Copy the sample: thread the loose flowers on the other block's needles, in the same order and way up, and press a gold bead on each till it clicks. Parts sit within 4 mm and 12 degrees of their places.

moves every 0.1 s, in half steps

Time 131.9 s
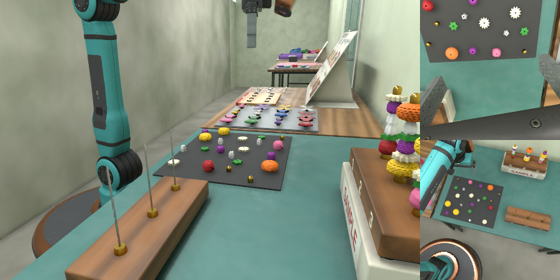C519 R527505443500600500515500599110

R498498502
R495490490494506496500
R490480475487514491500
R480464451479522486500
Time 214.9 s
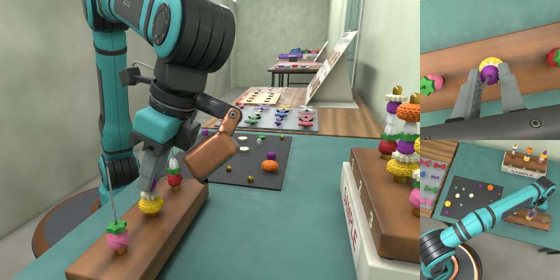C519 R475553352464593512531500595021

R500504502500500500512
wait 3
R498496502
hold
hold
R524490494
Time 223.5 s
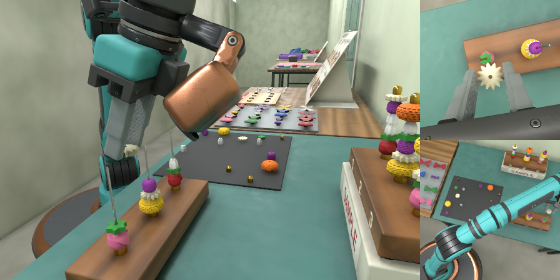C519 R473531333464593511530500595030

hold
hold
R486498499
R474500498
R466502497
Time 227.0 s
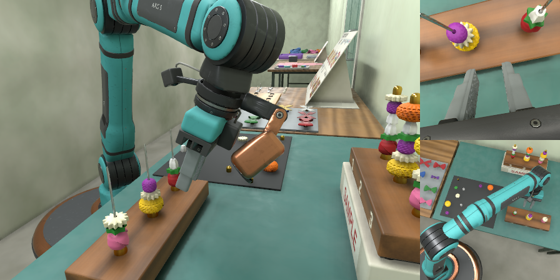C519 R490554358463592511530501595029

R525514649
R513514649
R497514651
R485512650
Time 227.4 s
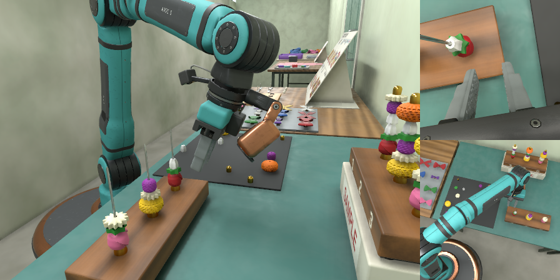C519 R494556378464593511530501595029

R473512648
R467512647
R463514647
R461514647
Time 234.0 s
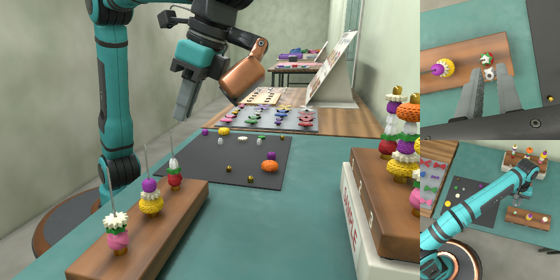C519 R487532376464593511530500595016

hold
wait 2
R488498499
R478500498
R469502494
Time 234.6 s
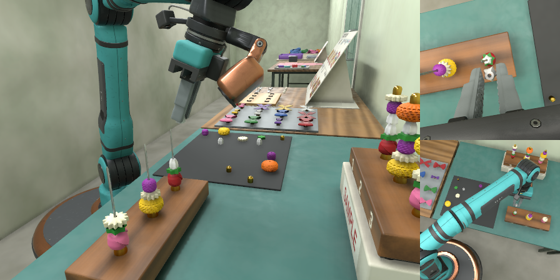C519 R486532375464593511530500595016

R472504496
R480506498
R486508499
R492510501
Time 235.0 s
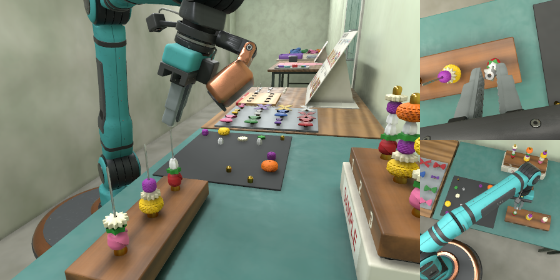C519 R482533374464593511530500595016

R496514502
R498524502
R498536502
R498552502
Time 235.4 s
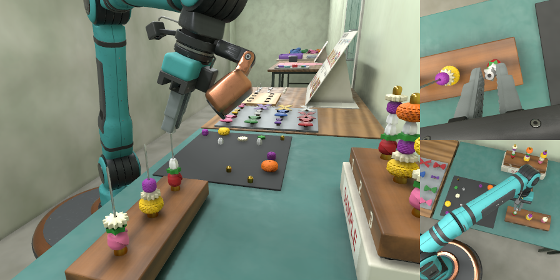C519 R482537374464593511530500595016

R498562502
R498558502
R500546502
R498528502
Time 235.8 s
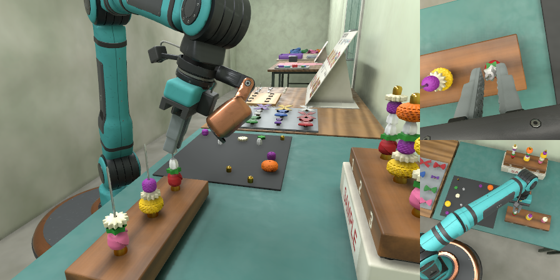C519 R482547374464593511530500595016

R498514502500500500515
R498506502500500500513
hold
hold
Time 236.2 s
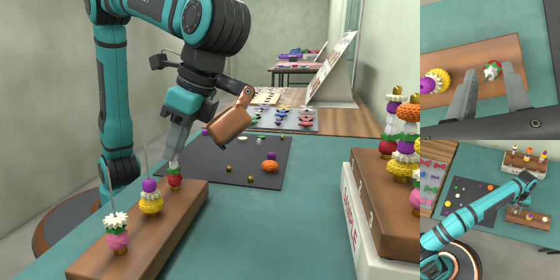C519 R482549374464593511530500595029

hold
hold
R524490494
R550484492
R579484512
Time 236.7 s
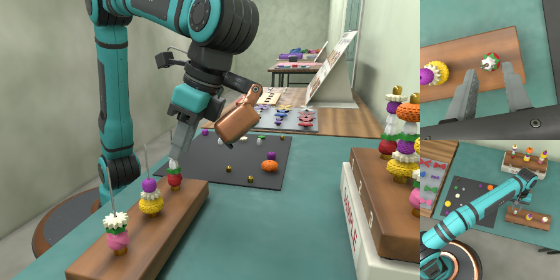C519 R486548373464593511530500595029

R592488543
R587498584
R575510611500500498509
R562518628
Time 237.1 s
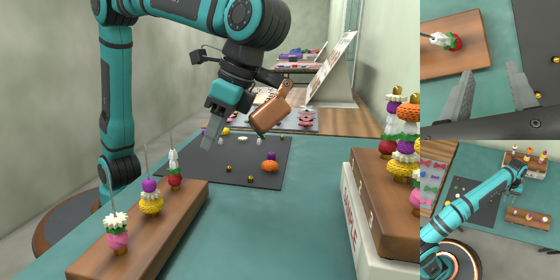C519 R500548385464593511530500595038

R558520634
R558522634
R560522634
R560522634
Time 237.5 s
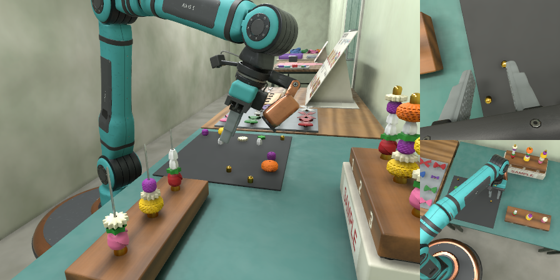C519 R509552406464593511530501595038

R560522634
R560522634
R560522634
R560524634
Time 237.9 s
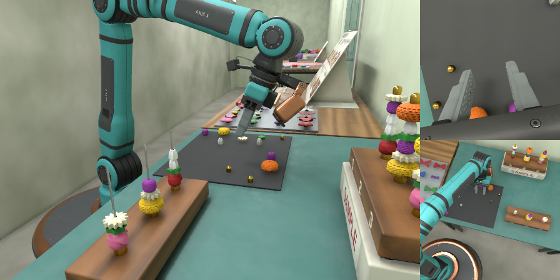C519 R519556427464593511530501595038

R560522634
R560522634
R562522634
R560522632
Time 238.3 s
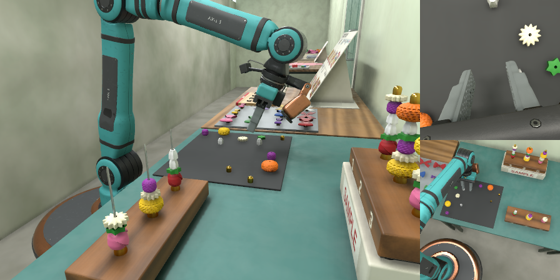C519 R529560448464593511530501595038

R558522624
R546518605
R536512581
R522506552
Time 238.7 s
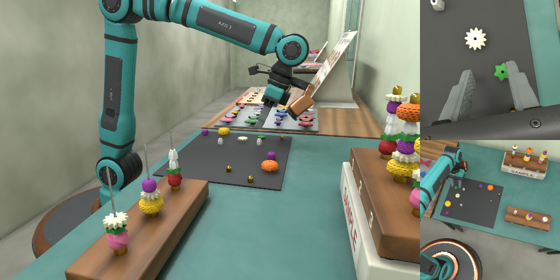C519 R537563464464593511530501595038

R512502529
hold
hold
hold
hold
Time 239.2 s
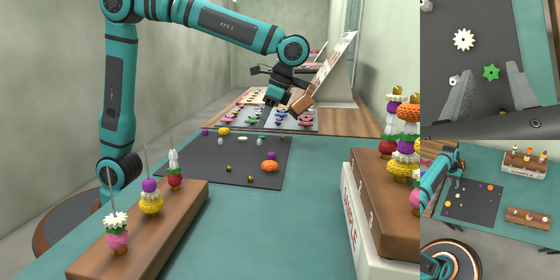C519 R538563466464593511530500595038

R498512498
R498526498
R498536498
R498538498
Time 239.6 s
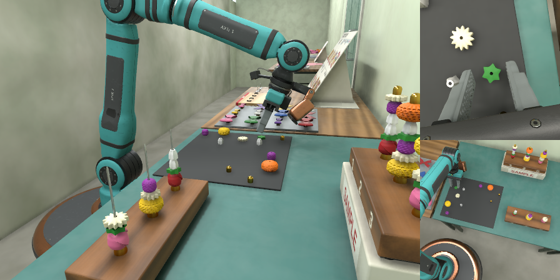C519 R538567466464593511530500595038

R498534500
R498528500500500500497
R498518502500500500509
R498510502500500500497
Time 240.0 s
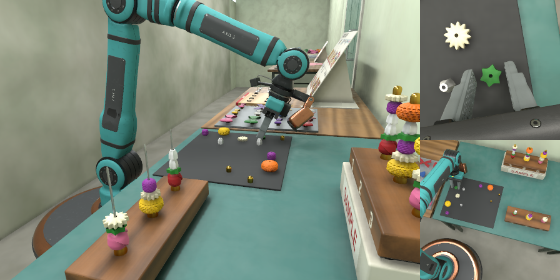C519 R538572466464593512530500595037

hold
hold
R498500500500500500497
hold
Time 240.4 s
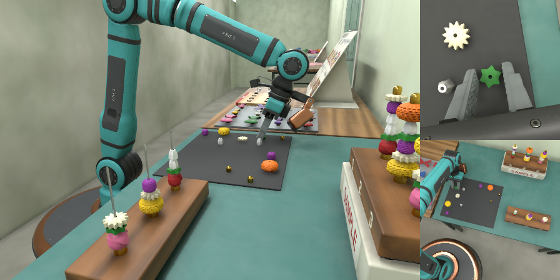C519 R538573466464593512530500595029

R498498500500500500497
hold
R498496500500500500497
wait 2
R500498502500500500496
R500498502500500500509
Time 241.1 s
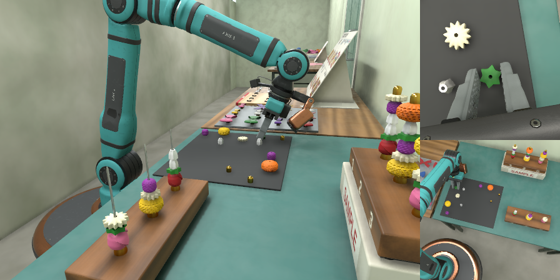C519 R538573466464593512530500595026

hold
hold
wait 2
R498472500498500500507
R496444496
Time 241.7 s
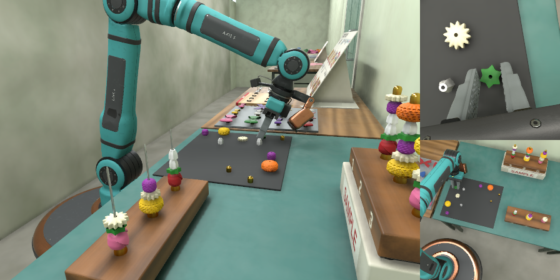C519 R538572466464593512531500595026

R486414479
R472402454
R456416421
R444434396
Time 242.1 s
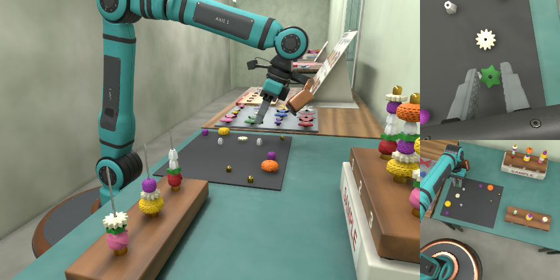C519 R534557458464593511531500595026

R435452383
R433460377500500500500
R430462375
R430462373
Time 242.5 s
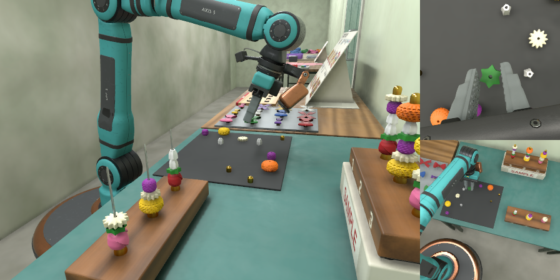C519 R523551438465593512531499595026

R430462373
R432462373
R432464375
R432462375
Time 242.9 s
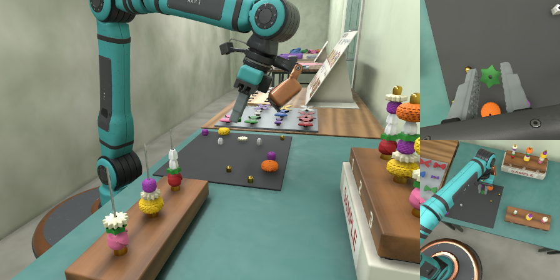C519 R513545418465593512531499595026

R430462375
R430460375
R430462375
R432462375
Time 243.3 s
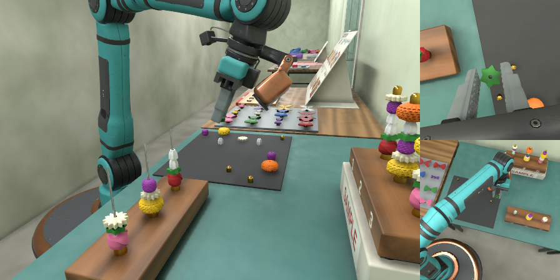C519 R502539398465593512531499595026

R432462375
R432462375
R430466373
R430470373
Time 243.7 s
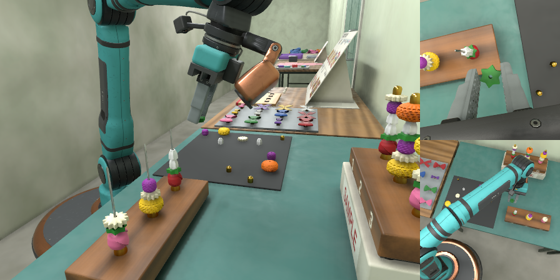C519 R492533377465593512531500595026

R432476375
R435484383
R444492400
R456496423
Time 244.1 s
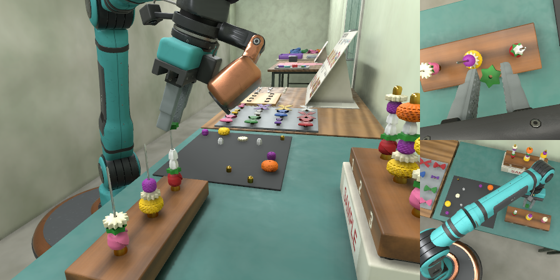C519 R482531359465593512531500595026

R472498452
R486498475
hold
hold
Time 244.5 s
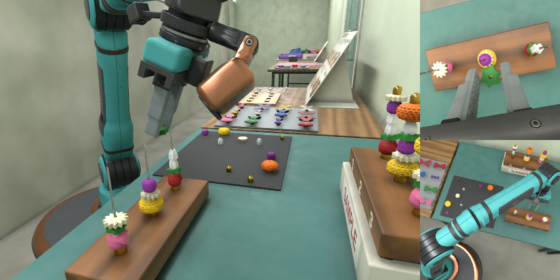C519 R480531354464593511531500595026

R498498500
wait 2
R486498499
R476500496
R467502494
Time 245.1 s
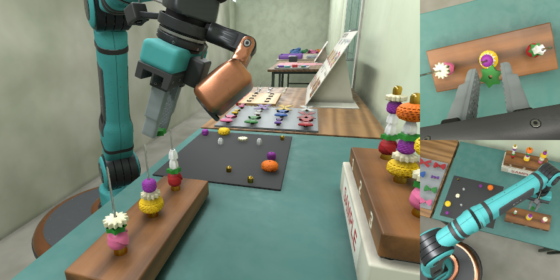C519 R478532354464593511531500595026

R467506494
R476508498
R484508499
R492510501
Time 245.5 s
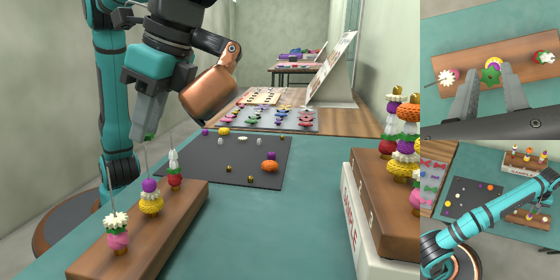C519 R474533353464593511531500595026

R496512502
R498524502
R498536502
R500554502
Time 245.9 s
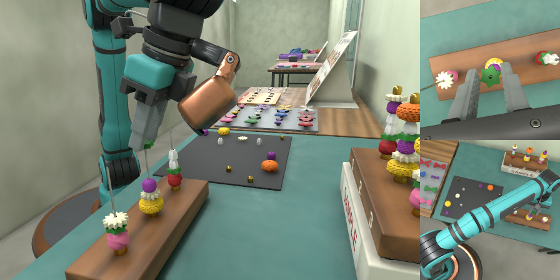C519 R474537353464593511531500595026

R500564502
R498560502
R498548502
R498530502
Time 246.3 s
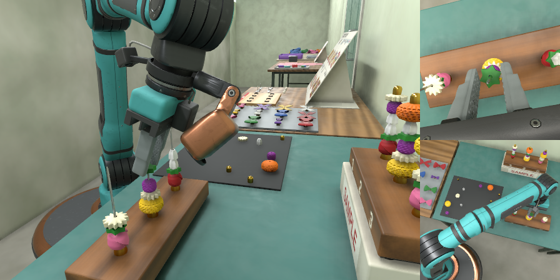C519 R474547353464593512531500595026

R498516502500500500515
R498506502500500500512
R498500502
hold
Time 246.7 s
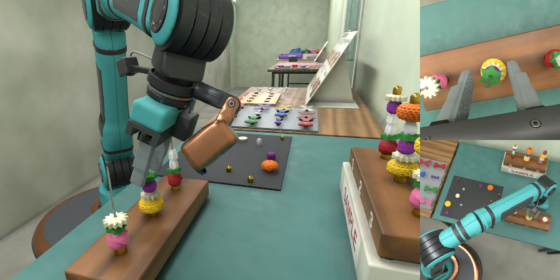C519 R474549353464593512531500595041

hold
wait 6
R498496504
hold
hold
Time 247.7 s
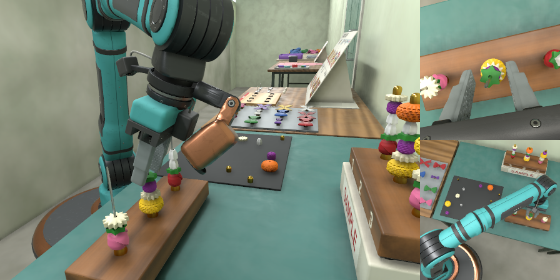C519 R474549353464593512531500595038

R524490496
R552484494
R576484518
R580490556
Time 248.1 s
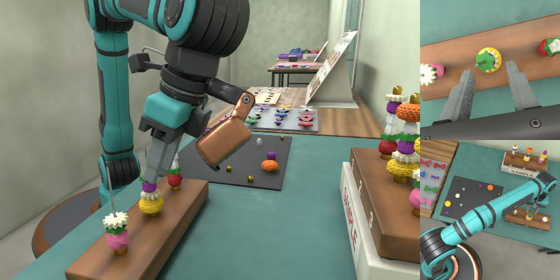C519 R480547352464593512531500595038

R566500601
R548510629500500500491
R533516642
R527520646500500498500
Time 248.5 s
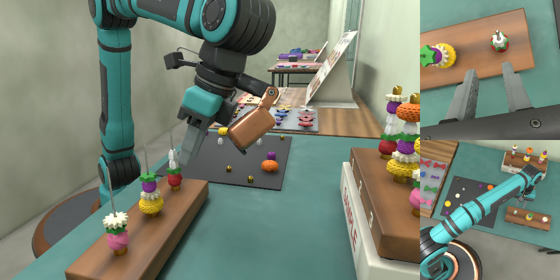C519 R490549370464592511531500595029

R527522648
R525522651
R525522651
R525522649
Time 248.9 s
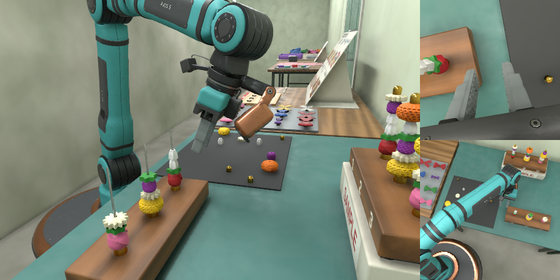C519 R494553393464593511530501595029

R525522649
R525522649
R525522651
R525520651
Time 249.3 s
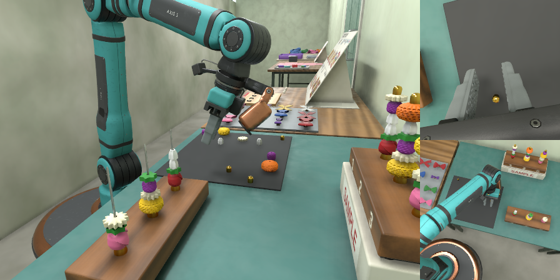C519 R498557417464593511530501595029

R527522650
R527522648
R525522645
R525520639
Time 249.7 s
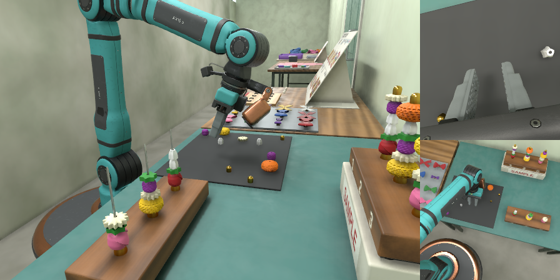C519 R502560440464593510530501595029

R519516619
R515512593
R511506559
R506502532
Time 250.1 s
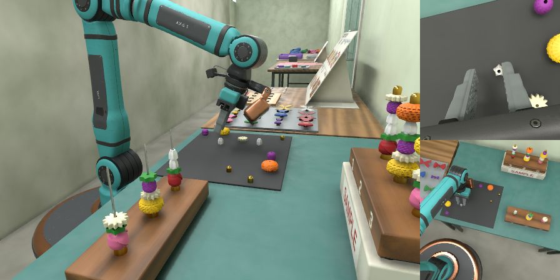C519 R505563457464593511530501595029

hold
hold
R498498502
R498498502
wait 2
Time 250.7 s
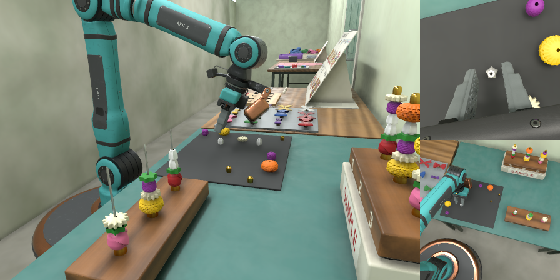C519 R506563458464593511531500595029

R500510500
R502524498
R502534498
R500536500
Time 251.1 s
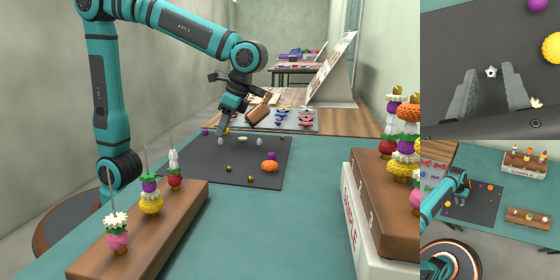C519 R506567458464593511531500595029

R498530502
R498526502500500500497
R498518500500500500496
R498512500
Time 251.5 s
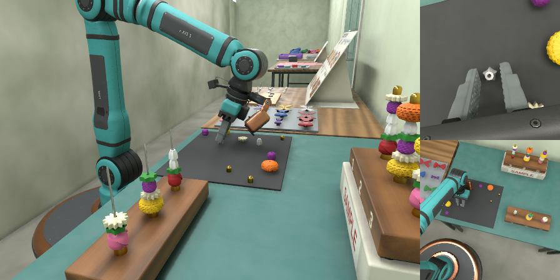C519 R506571458464593511531500595025

R498504500500500500497
hold
hold
R498498502500500500497
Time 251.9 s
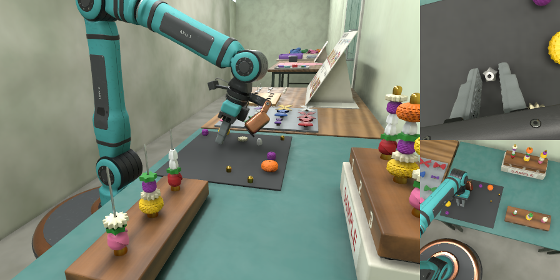C519 R506572458464593512531500595019

hold
R498498502500500500497
hold
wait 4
R498470500500500500497
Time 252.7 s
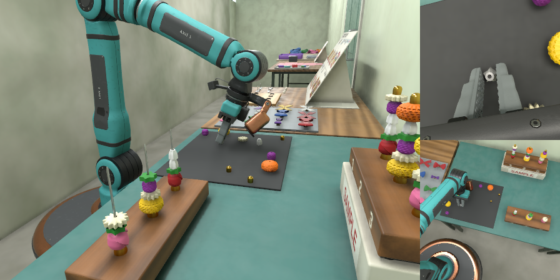C519 R506572458464593512531500595016

R498442496
R492412475
R484402445
R473412410
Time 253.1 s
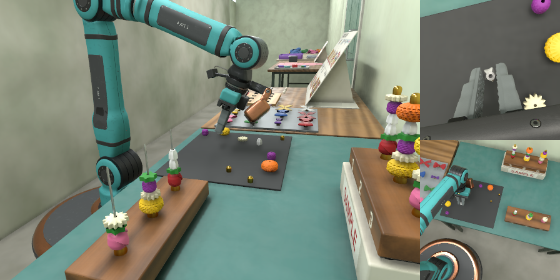C519 R505561455464593512531500595016

R467428386
R462444368
R462452363
R459454361
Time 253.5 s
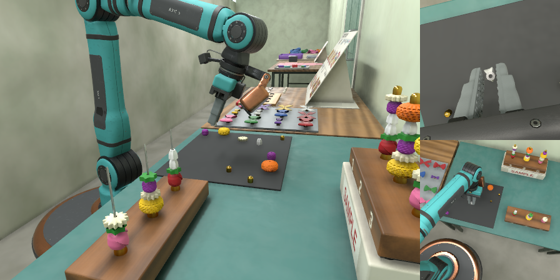C519 R500551435465593512531499595016

R459454361
R459454361
R459454361
R459454361
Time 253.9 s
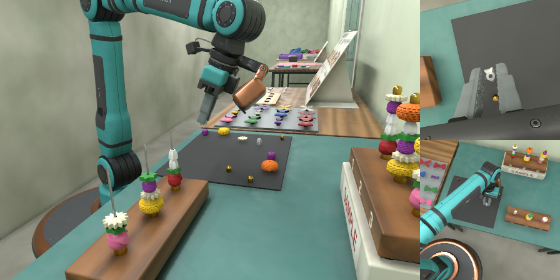C519 R494544413465593512531499595016

R459454361
R459454361
R459456361
R459456361
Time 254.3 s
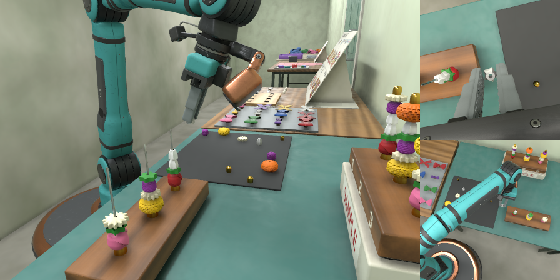C519 R488537391465593512531499595016

R459460359
R459464359
R459472357
R457480357
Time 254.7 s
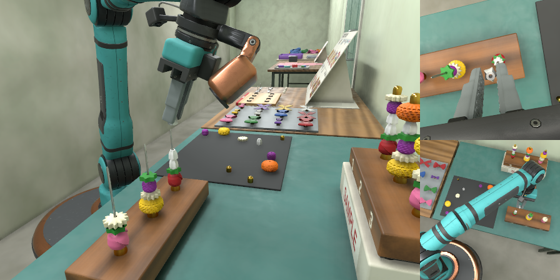C519 R482531368465593512531499595016

R457488357
R459494359
R462498365
R467500386
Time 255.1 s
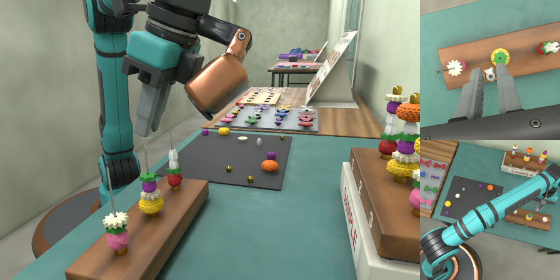C519 R476530345464593512531499595016

R473500412
R482498445
R490498473
R495498490
